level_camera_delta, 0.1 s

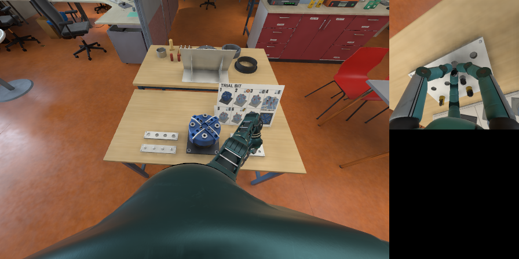R 331 773 335, 0 100 0, -48 0 88, 11, tips 0 -13 152, 13 7 152, -12 7 152. Camera 824, 0 85 53, 100 0 0

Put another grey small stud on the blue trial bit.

R500473500500500500489t500509496i487493493m512493493
